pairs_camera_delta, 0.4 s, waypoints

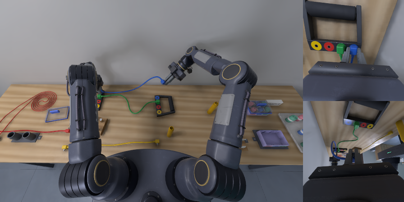R 90 -117 791, -65 63 43, 41 76 -50, 6. L -381 -73 939, 0 55 84, 1 -84 55, 21. Base. Camera 785, 0 -55 -84

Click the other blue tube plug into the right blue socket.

R: position x=+0 y=-1 z=+0 grip=-6 | L: position x=+0 y=+13 z=+16 rotation rx=-0.4 ry=+0.2 rz=+0.3 grip=-21 | base forward=+1 left=+0 turn_left=+0.0
